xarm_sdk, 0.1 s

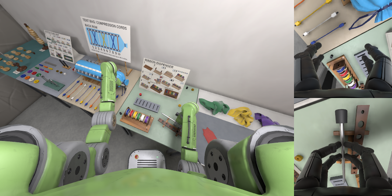R 355 -247 58, 0 1 -100, -81 59 0, 3, tips 18 -10 144, 18 9 144, -18 9 144, -18 -10 144. L 585 244 169, 7 5 -100, 60 -80 0, 110, tips 18 63 147, 18 -63 147, -18 -62 147, -18 63 147. Base. Head 0 57. Camera 103 0 821, 54 0 -84, 0 -100 0
right.set_servo_cartesian([355.1, -247.4, 58.0, 180.0, 0.3, -125.9])
right.set_gripper_position(19)
right.move_thumb(18.4, -10.0, 144.2)
right.move_index(18.4, 8.7, 143.9)
right.move_middle(-18.4, 9.1, 143.9)
right.move_ring(-18.4, -9.7, 144.5)
left.set_servo_cartesian([585.4, 243.9, 169.4, -179.9, -5.1, 37.1])
left.set_gripper_position(741)
left.move_thumb(18.3, 63.2, 146.9)
left.move_index(18.4, -62.7, 146.8)
left.move_middle(-18.4, -62.2, 146.9)
left.move_ring(-18.4, 63.0, 147.1)
base.move(0.0, 0.0, 0.0)
head.move(0.1, 57.2)

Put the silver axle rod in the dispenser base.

right.set_servo_cartesian([345.0, -234.5, 67.5, 179.9, 0.3, -122.9])
right.set_gripper_position(0)
right.move_thumb(18.4, 13.8, 130.0)
right.move_index(18.4, -24.0, 121.6)
right.move_middle(-18.4, -23.9, 121.7)
right.move_ring(-18.4, 25.9, 119.8)
left.set_servo_cartesian([585.3, 244.2, 169.4, -179.9, -5.1, 37.1])
left.set_gripper_position(743)
left.move_index(18.4, -62.9, 146.7)
left.move_middle(-18.4, -61.7, 146.8)
left.move_ring(-18.4, 63.3, 147.0)
base.move(0.0, -0.1, 0.0)
head.move(-0.1, 57.2)
